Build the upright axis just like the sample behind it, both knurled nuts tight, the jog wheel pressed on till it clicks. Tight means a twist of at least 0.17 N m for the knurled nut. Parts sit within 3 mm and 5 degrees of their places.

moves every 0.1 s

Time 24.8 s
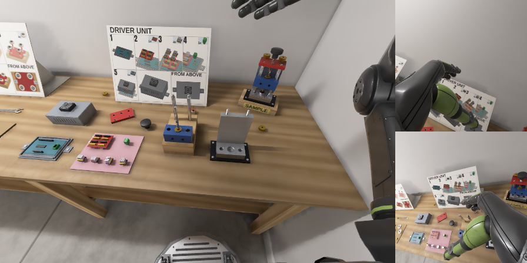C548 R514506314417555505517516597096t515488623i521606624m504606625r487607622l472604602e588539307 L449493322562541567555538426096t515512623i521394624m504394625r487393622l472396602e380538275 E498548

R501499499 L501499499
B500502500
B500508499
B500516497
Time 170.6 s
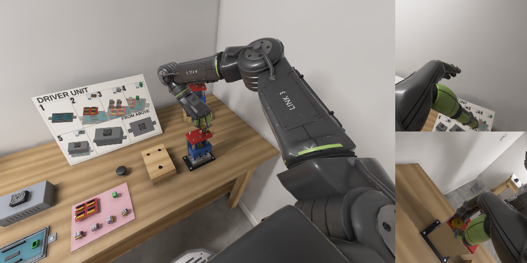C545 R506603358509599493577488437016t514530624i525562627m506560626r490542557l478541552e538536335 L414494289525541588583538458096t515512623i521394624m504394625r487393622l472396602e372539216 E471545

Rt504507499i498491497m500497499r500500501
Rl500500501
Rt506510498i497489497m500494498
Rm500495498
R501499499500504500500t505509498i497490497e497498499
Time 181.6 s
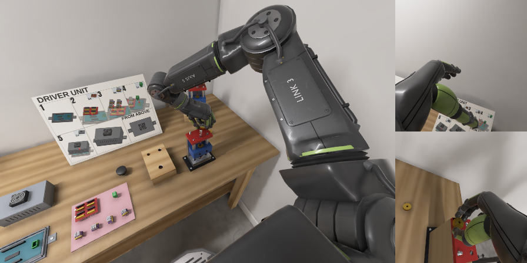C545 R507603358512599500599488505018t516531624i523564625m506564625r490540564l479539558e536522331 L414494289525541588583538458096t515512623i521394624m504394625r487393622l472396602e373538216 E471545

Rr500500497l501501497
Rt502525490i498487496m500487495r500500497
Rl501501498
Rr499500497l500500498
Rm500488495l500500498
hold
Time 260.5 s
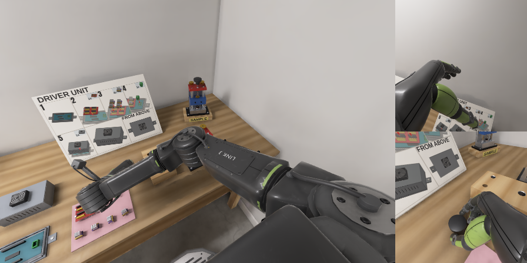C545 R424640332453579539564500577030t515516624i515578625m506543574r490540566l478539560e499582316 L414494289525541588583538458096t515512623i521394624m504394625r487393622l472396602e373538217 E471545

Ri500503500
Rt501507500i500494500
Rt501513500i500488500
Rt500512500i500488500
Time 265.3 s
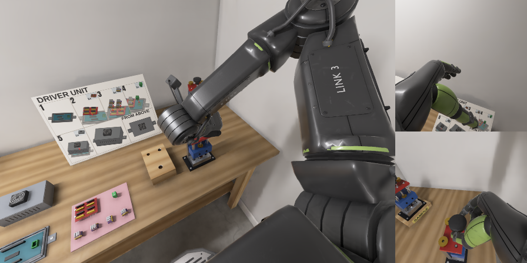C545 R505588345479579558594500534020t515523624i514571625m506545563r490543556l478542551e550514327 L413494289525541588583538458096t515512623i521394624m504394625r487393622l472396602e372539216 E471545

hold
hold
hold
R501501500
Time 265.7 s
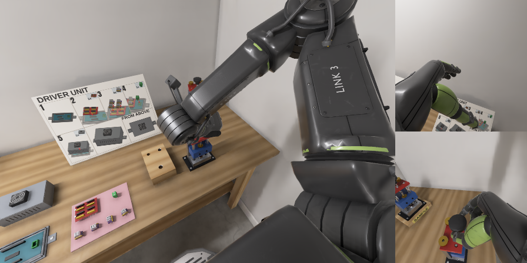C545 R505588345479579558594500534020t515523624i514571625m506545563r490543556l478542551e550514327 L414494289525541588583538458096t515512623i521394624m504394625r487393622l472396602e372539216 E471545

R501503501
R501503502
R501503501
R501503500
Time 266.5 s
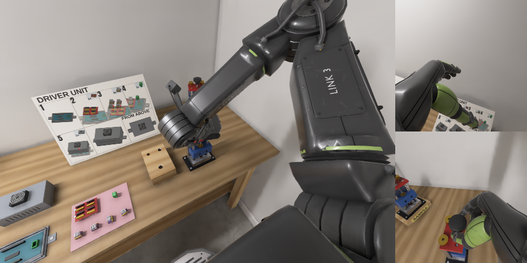C545 R505592346479579558594500534020t515523624i514571625m506545563r490543556l478542551e549516328 L414494289525541588583538458096t515512623i521394624m504394625r487393622l472396602e372539216 E471545

R501504499
R501502499
hold
hold
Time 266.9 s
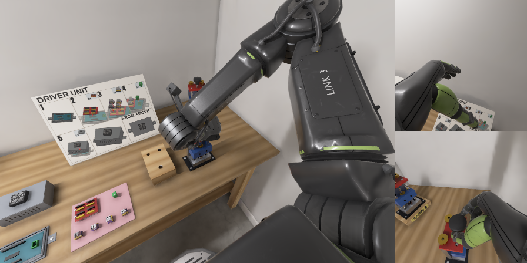C545 R505593346479579558594500534020t515523624i514571625m506545563r490543556l478542551e548517329 L414494289525541588583538458096t515512623i521394624m504394625r487393622l472396602e372539216 E471545

R501501499
R501503499
R501504499
R501504499
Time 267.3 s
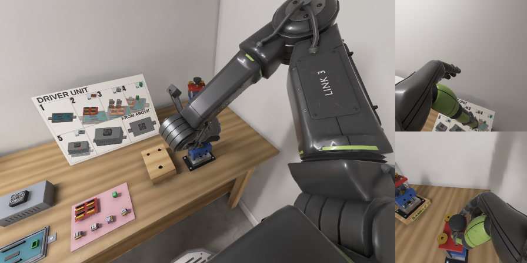C545 R505594346479579558594500534020t515523624i514571625m506545563r490543556l478542551e548518329 L414494289525541588583538458096t515512623i521394624m504394625r487393622l472396602e372539216 E471545

R501504499
R501503499
R502504499t501530490i505470490
R502505500
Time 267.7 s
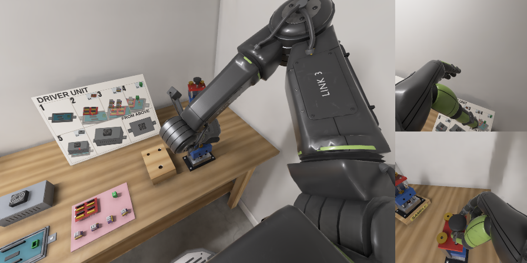C545 R505596346479578558594500534020t515523624i515571625m506545563r490543556l478542551e547519330 L414494289525541588583538458096t515512623i521394624m504394625r487393622l472396602e372539217 E471545

hold
R501504500t500532489i503468488
Rt501533488i503466487
hold
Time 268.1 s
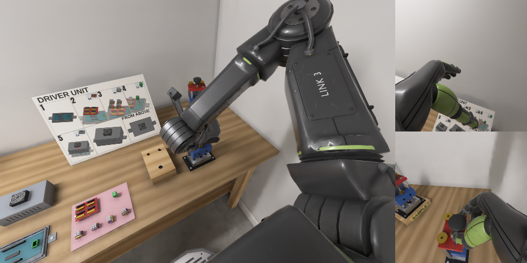C545 R505596346479578559594500534020t516524624i516571625m506545563r490543556l478542551e547519330 L413494289525541588583538458096t515512623i521394624m504394625r487393622l472396602e372539217 E471545

Ri504468488
R501501500t500534488i502466487
R502499500t501536486i504464485
R502498499t502534488i506466487
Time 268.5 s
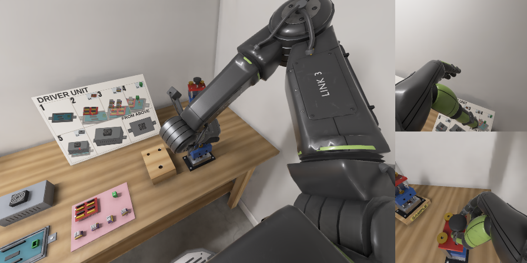C545 R505596346479579558594500534020t515524624i514571625m506545563r490543556l478542551e547519330 L413494289525541588583538458096t515512623i521394624m504394625r487393622l472396602e372539217 E471545

R501496499t502532488i505468488
R501496499t502531489i504469489
R501497499500500501500t503530490i506470490
Rt503529491i505471491
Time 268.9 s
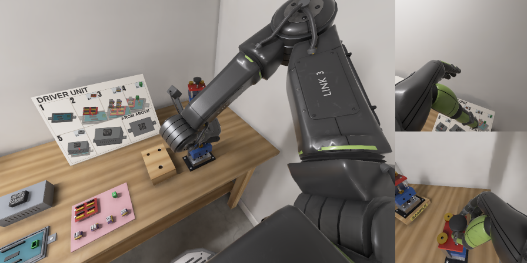C545 R505595346479579558594500534020t514523624i514571625m506545563r490543556l478542551e548518329 L414494289525541588583538458096t515512623i521394624m504394625r487393622l472396602e373538216 E471545

Rt503528491i505472491
hold
R501498499t503527492i504473491
R501501499
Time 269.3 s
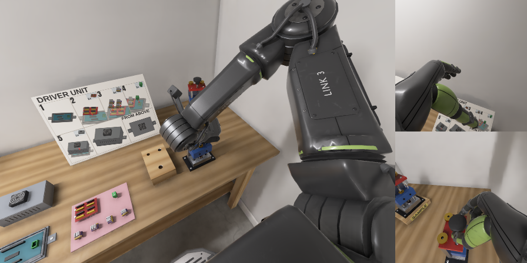C545 R505595346479579558594501534020t514523624i516572625m506545563r490543556l478542551e548518329 L414494289525541588583538458096t515512623i521394624m504394625r487393622l472396602e373538216 E471545

R502502499t502518495i502481495
Rt501505499i501496499
R501500499t500499500i501502500
R501500499t499497500i500504500
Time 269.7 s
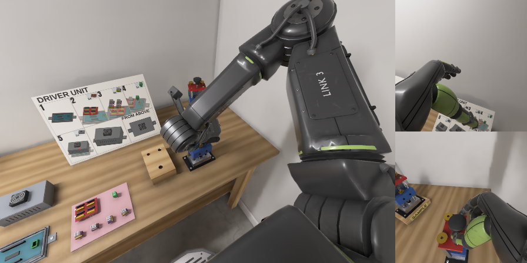C545 R505596346478579558594500534022t515522624i516573625m506545563r490543556l478542551e548519330 L414494289525541588583538458096t515512623i521394624m504394625r487393622l472396602e372539216 E471545

R501498498t499492500i500506500m500500501r500499501l500500501
R502494496t500485500i499513500m500499505r500498504l500499504
R504487494t500490500i499508500m500500506r500499503l500499503
R505480490t501495500m500500506r500499506l501498505
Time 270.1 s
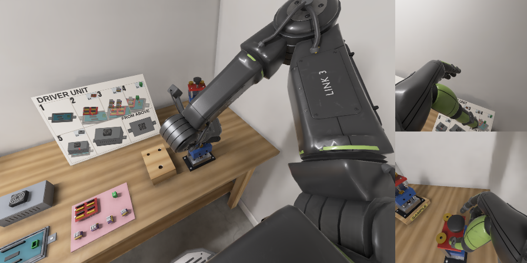C545 R506593344478579558594500535040t514510624i515585626m506544567r490541559l478541554e549517329 L414494289525541588583538458096t515512623i521394624m504394625r487393622l472396602e373539216 E471545

R506475488t501500500i500499500m500500506r500499505l500500503
R506472487m500499505r500500504l500500503e509482489
R505476489r500500502l500500502
R503486494m500500502r500500502
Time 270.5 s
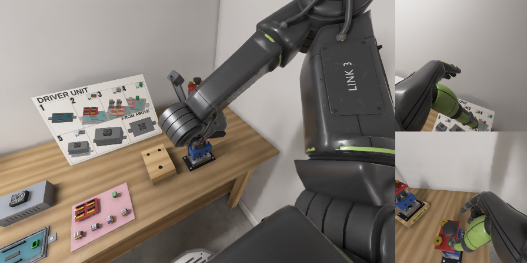C545 R507583339478579558594501535039t515510624i515584626m506544573r490541564l478540558e553510325 L414494289525541588583538458096t515512623i521394624m504394625r487393622l472396602e372539216 E471545

R502496498
Rl501500501
hold
R499495498500499500500
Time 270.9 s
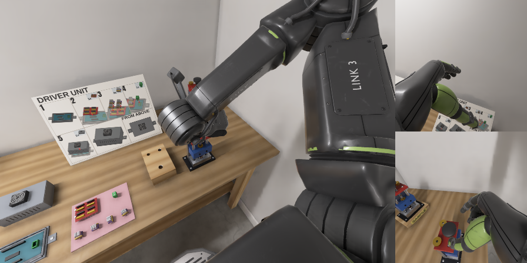C545 R507582339478579558594500534039t515510624i515584626m506544574r490541565l479540559e553510324 L413494289525541588583538458096t515512623i521394624m504394625r487393622l472396602e372539216 E471545

R492481495501495500500l500499501e501485489
R486468492501491501500e502473479
R484463490501490501500e505474478
R484463490501490501500e507481482
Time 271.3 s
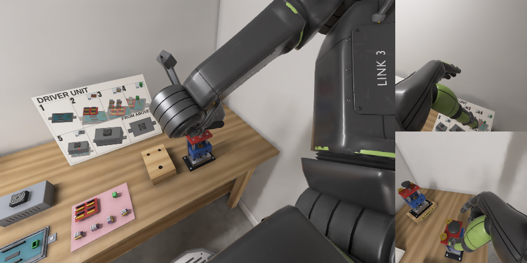C545 R502571337472578556590501544039t515510624i515584626m506544574r490541566l478539560e555501318 L414494289525541588583538458096t515512623i521394624m504394625r487393622l472396602e372539216 E471545

R484464491502490501500
R486468493501491501500
R493481496
R499494498
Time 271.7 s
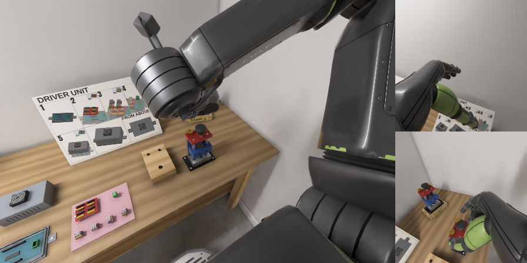C545 R496559334465577553584501554039t515510624i515584626m506544574r490541566l478539560e557497313 L413494289525541588583538458096t515512623i521394624m504394625r487393622l472396602e372539217 E471545

R501499499501500500500
hold
hold
hold
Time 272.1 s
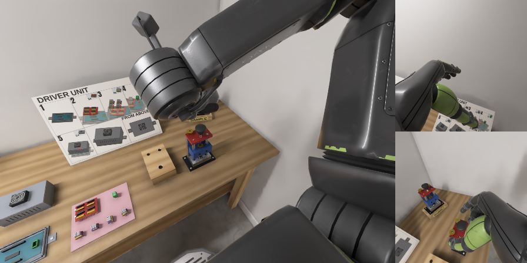C545 R496559334465577554584500554039t515510624i515584626m506544574r490541566l478539560e557497313 L413494289525541588583538458096t515512623i521394624m504394625r487393622l472396602e372539216 E471545

hold
hold
hold
hold
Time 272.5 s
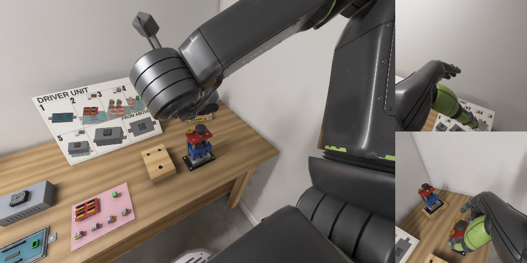C545 R496559334465576554584500554039t515510624i515584626m506544574r490541566l478539560e557497313 L414494289525541588583538458096t515512623i521394624m504394625r487393622l472396602e372539216 E471545

hold
hold
hold
hold
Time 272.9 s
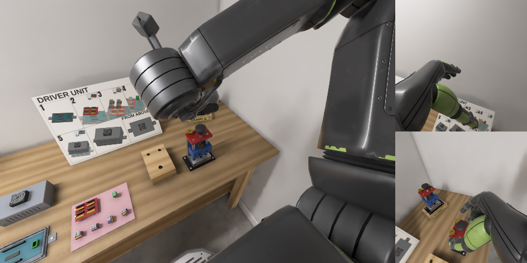C545 R496559334465576554584500554039t515510624i515584626m506544574r490541566l478539560e557497313 L414494289525541588583538458096t515512623i521394624m504394625r487393622l472396602e372539216 E471545

done
